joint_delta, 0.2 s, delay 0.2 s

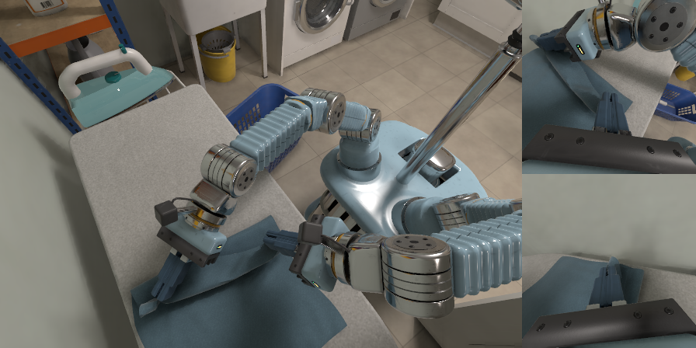R joints -25 46 -3 38 -8 39 171, 782 5 942, 82 38 -42, 42 -91 0, 2. L joints -15 19 6 66 16 63 132, 588 39 957, 39 -68 -61, -87 -50 0, 2. Torso joints 255. Camera 679 154 1424, -26 -44 -86, -84 54 -2

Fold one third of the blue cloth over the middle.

R490541488453498554515498 L566485513584569467384502
